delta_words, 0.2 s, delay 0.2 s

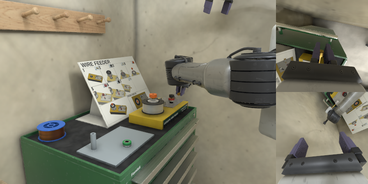R 362 -133 1039, -12 94 32, -93 1 -38, 94. L 236 282 1159, -5 97 25, 84 18 -52, 15. Base. Camera 351, 0 23 97, 100 1 0

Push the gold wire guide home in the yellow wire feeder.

R right 0 L left 5 near 8 close 15 B500500500
